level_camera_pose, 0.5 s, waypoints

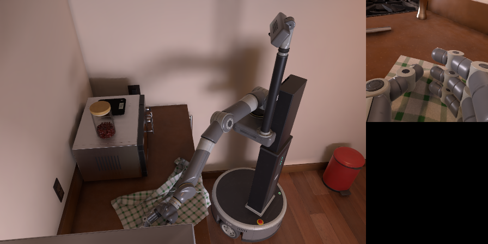R -174 1209 641, -62 29 -73, -77 -7 63, 10, tips 0 -18 176, 30 16 178, 0 15 178, -30 15 178. Camera 2166, -1 64 77, 100 1 0
R457802410438529427423493563010t500500500i500500500m500500500r500500500

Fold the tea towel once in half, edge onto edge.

R452803406438528427423493563009i500501500m500501499r500501500
